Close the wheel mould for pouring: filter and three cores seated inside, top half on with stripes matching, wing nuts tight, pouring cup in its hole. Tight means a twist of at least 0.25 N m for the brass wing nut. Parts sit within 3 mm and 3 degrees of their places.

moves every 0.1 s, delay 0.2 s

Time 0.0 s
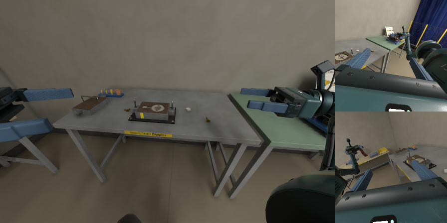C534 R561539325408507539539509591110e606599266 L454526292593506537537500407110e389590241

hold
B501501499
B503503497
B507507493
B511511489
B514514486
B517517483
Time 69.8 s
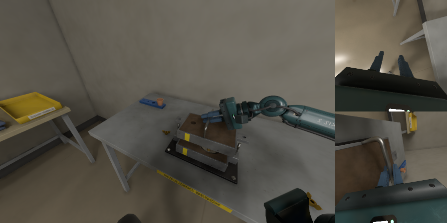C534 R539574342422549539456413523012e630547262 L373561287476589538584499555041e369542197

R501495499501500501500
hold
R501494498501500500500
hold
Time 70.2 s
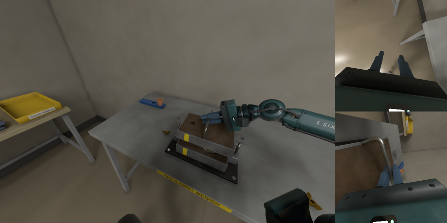C534 R539574342420546539459411520012e631547262 L373561287476589538584499555041e369542197

hold
R501496498
R501498498
R501500498
R501500498
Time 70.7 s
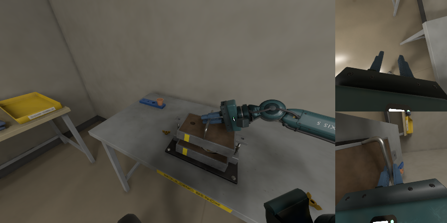C534 R539575342420546539459411520012e631547262 L373561287476589538584499555041e369542197

R501502498
R501503499
R501504499
R501505499500500499500
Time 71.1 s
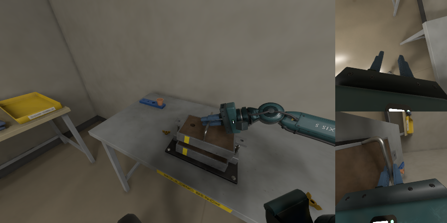C534 R539578342420546539459411520012e631547262 L373561287476589538584499555041e369542198

R501505498
R501504498
R501504498
R501504499
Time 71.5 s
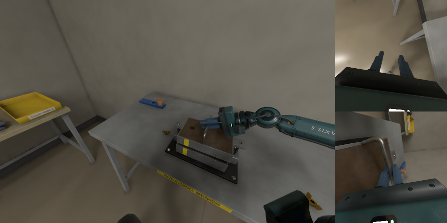C534 R539582342420546539458411520012e630547262 L373561287476589538584499555041e369542197

R501502499
R501500498
R501499498
hold
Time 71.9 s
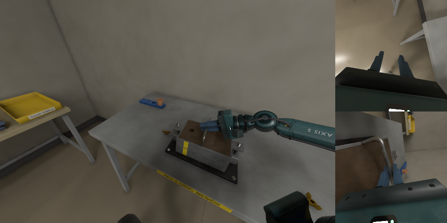C534 R539585342420546539459411520012e630547263 L373561287476589538584499555041e369542198

hold
R500503499500500499522
hold
hold
R501502499500500500500
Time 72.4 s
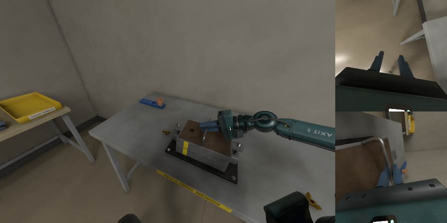C534 R539585342420546539458411519020e630547264 L373561287476589538584499555041e369542198

hold
R500501500
hold
hold
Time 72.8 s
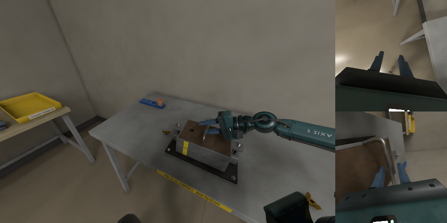C534 R539586342420546539458411519034e630547264 L373561287476589538584499555041e369542198

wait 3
R500501500
R501502500
hold
hold
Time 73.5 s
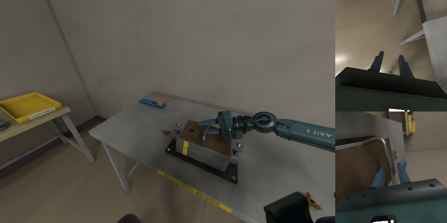C534 R539586342420546539458411519034e630547264 L373561287476589538584499555041e369542198

R511493494500500500503e502507485
R523485488
R528479485499501500500
R524476488497503499500
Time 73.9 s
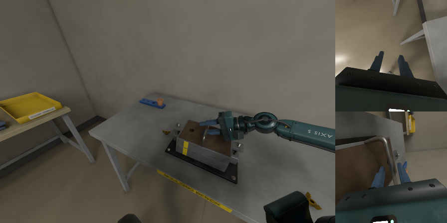C534 R542584341420546539458411520037e632549257 L373561287476589538584499555041e369542198

R505472499493507496500
R486470510488512493500
R475480518485515492500
R471492520483517492500
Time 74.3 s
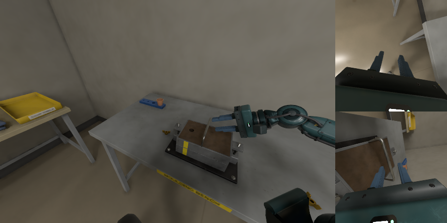C534 R548573338426552542457415530037e632548255 L373561287476589538584499555041e369542198

R467498523483519491500
R463501525483520491500e468479570
R460504526483520491500
R461508526482520490500
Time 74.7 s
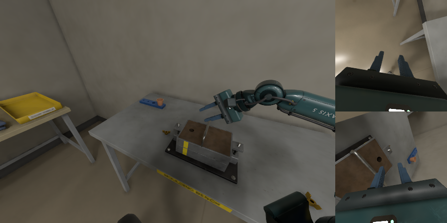C534 R535570347445572543458432560037e623540282 L373561287476589538583499555041e369542198

R462516524482520490500
R464523522482520491500
R468530519482520491500
R471536516483520491500
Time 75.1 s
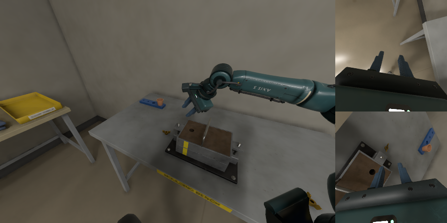C534 R518575358469588535472456585037e600532308 L373561287476589538583499555041e369542198

R475542513484519491500
R479544511484518491500
R482543510485517492500
R483540509486516493500
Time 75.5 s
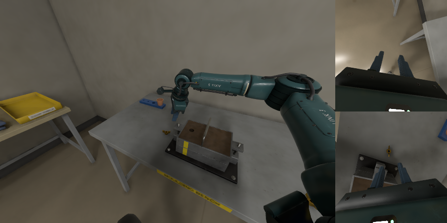C534 R506591365490598517495483598037e575534320 L373561287476589538583499555041e369542198

R488534506490511495500e462516506
R494528503e481510502
R499518501e495506501
Re501503500
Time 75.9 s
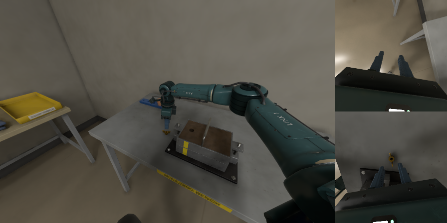C534 R500607368501600499514501599037e559541323 L373561287476589538584499555041e369542198

hold
hold
R500500501
hold
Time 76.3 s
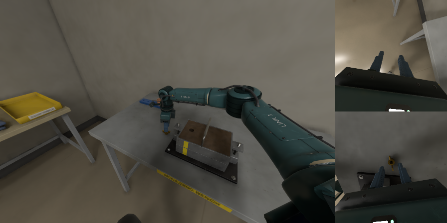C534 R500610368501600500514500599037e560542323 L373561287476589538584499555041e369542198

hold
R499510500
R499520501500501500500
R499524501
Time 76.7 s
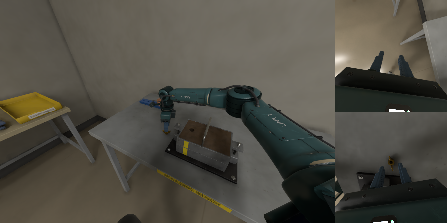C534 R500611368501600500514500599037e559543323 L373561287476589538584499555041e369542198

R500519501
R501511500
R500504500
hold
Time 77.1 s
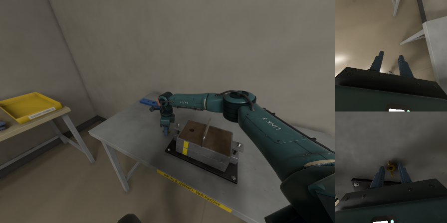C534 R500620368501600500514500599037e558547323 L373561287476589538584499555041e369542198

hold
R500500500500500500473
hold
hold
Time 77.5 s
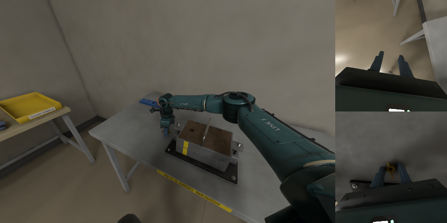C534 R500620368501600500514500599036e558547323 L373561287476589538584499555041e369542198

hold
hold
hold
hold
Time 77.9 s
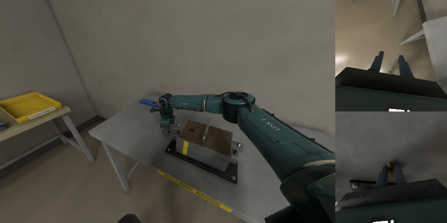C534 R500620368501600500514500599020e558547323 L373561287476589538584499555041e369542198

hold
R502486500
R504472500500499500500
R510460498500498500500
R515455494500498500500
R520454488499498500500
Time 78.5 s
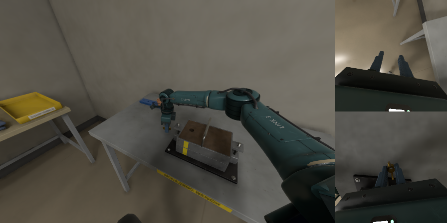C534 R503607368501600500512500599020e561542323 L373561287476589538584499555041e369542198

R522457481499497500500
R522461476499497500500
R521466475499498500500
R516482480499498499500
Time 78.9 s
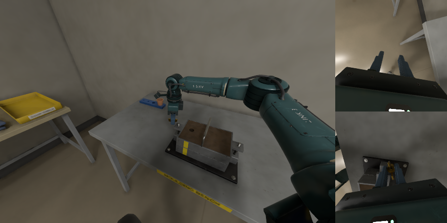C534 R511591361500600500509500600020e575532320 L373561287476589538584499555041e369542198

R510496487
R504503494
hold
hold
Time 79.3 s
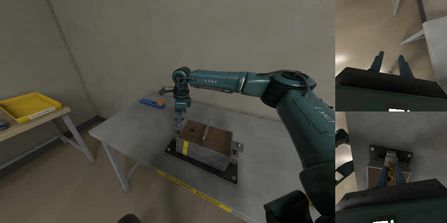C534 R516586355501600500507500600020e581531317 L373561287476589538584499555041e369542198

R500500500
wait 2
R499502500
R499505500
R500507500
R500506500501500501500
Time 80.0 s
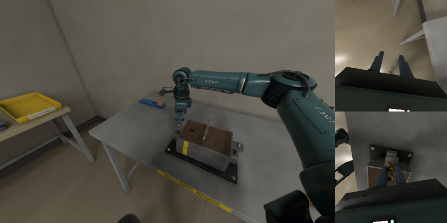C534 R516587355501600499507500600020e581531318 L373561287476589538584499555041e369542198

R500506500
R500507500
R500507500
R500506500
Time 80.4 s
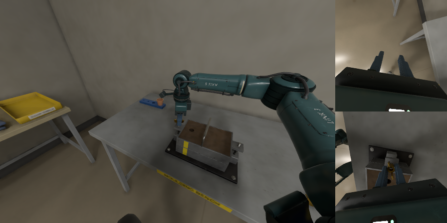C534 R516590355500600500507500600020e582532318 L373561287476589538584499555041e369542198

R500504499
hold
hold
R500502499499523500500e499496500
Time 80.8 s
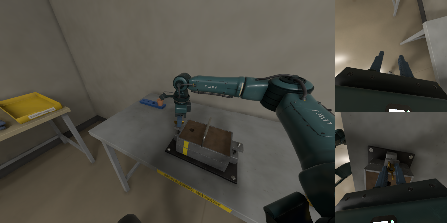C534 R516592355500600501507499600020e582533318 L373561287476589538584499555041e369542198

R500502499499546500500
R500502499500555499500
R500502499499555499500
R500502499499555500500
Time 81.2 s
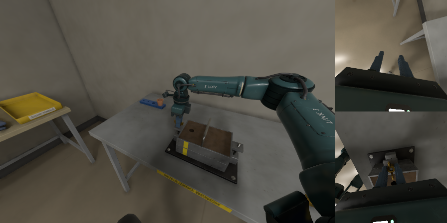C534 R515592355501600501565499576020e581532318 L373561287476589538584499555041e369542198

R500502500500552500500
R500502500500533500500
R500502500500513500500
hold
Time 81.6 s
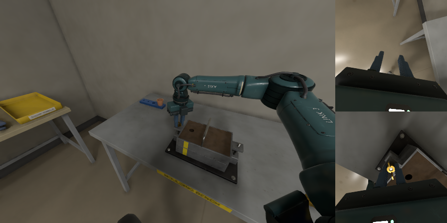C534 R515592355501600501596499528020e581531318 L373561287476589538584499555041e369542198

hold
R500502500500500500540
hold
hold
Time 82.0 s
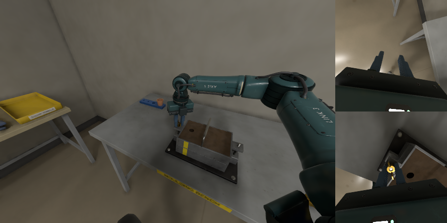C534 R515593355501600501597499526030e581531318 L373561287476589538584499555041e369542198

hold
hold
hold
hold
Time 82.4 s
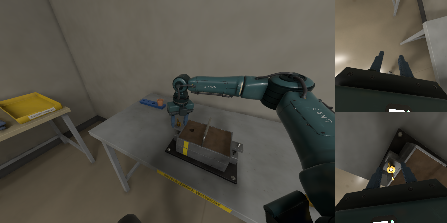C534 R515593355501600501597499526060e581532318 L373561287476589538584499555041e369542198

R501497500
R501495500
R501494500499500500500
R500495500e499494499
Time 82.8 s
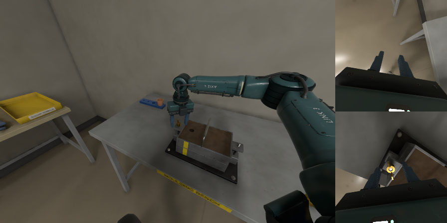C534 R516592355501600501597499526060e582531317 L373561287476589538584499555041e369542198

R500497500
hold
hold
hold
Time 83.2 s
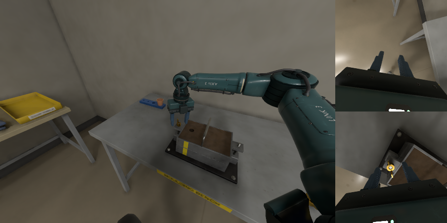C534 R516590355501600500597499526060e581529317 L373561287476589538584499555041e369542198

R492500498
R486500495
R491500487500497500500
R498501480500495500500
R493500480500495500500
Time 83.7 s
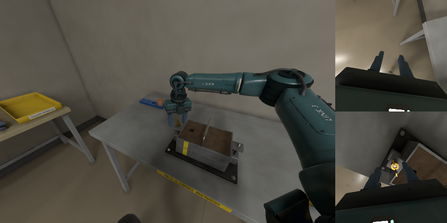C534 R512590351501600500596499528060e580529318 L373561287476589538584499555041e369542198

R483500485500495500500
R477500495500494500500
R476500504500494500500
R481500514500494500500
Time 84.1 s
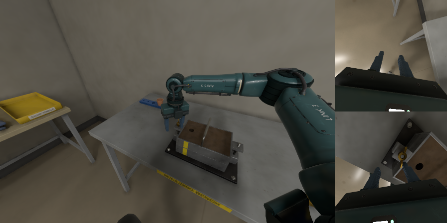C534 R507590346501600500594499535060e577529319 L373561287476589538584499555041e369542198

R489500521500494500500
R501500524500495501500
R512500522500495501500
R521500514500494500500
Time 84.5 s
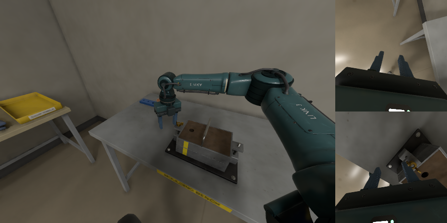C534 R503590355501600499590500543060e570530321 L373561287476589538584499555041e369542198

R525500505501494500500
R526500494501495500500
R522500484500495500500
R513500476500494499500
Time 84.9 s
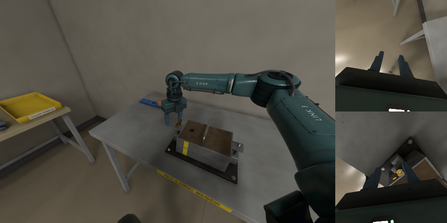C534 R511590356500600500587500550060e578531319 L373561287476589538584499555041e369542198

R503501473500494499500
R491500476499495500500e500495499
R483500482499495500500
R477500492500495500500
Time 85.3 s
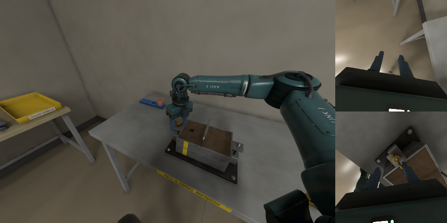C534 R513590346501600500582499557060e583530317 L373561287476589538584499555041e369542198

R475500501500494500500
R480500512500494500500
R487500519500494500500
R498500523500494501500
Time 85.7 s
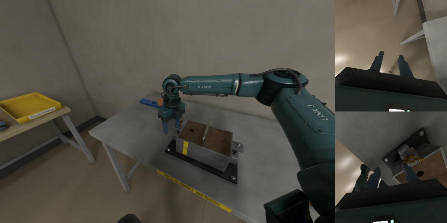C534 R504591346501600500577499563060e575529319 L373561287476589538583499555041e369542198

R508500523500495501500
R518500517500495500500
R525500509501494500500
R527500498501494500500
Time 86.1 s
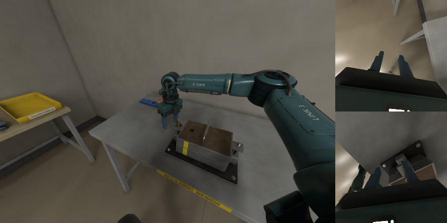C534 R508590355501600500571500570059e574531320 L373561287476589538584499555041e369542198

R524500487500495500500
R517500479500495499500
R507500474500495499500
R495500475500495499500
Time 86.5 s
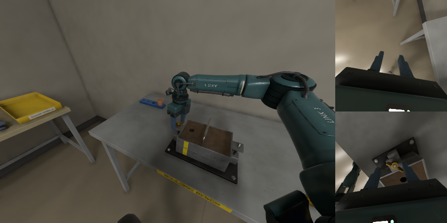C534 R516590350501600500566499575060e584531317 L373561287476589538584499555041e369542198

R486500480499494500500
R479500488499494500500e484494505
R476500498499495500500e478495507
R478499510500495500500
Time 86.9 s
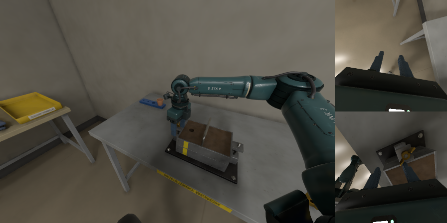C534 R510591342501600500558499581060e582530317 L373561287476589538583499555041e369542198

R484500518500494501500
R495500523500494501500
R505500524500494500500
R516500519501494500500
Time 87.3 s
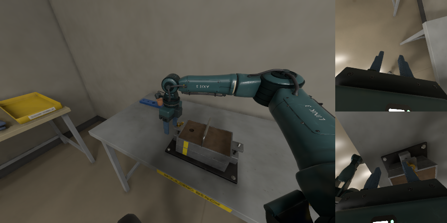C534 R505590348501600500553500585060e575530320 L373561287476589538583499555041e369542198

R523500512501495500500
R527501501500495500500
R526501491500494500500
R519500482500495500500
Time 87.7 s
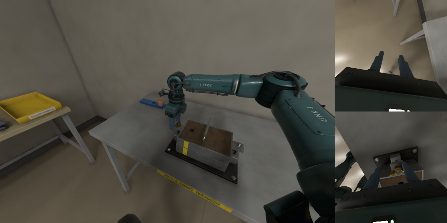C534 R513590353501600500545500589060e580531318 L373561287476589538584499555041e369542198

R510500476500495500500
R498500475500495500500
R489500478499495499500
R481500485499494499500
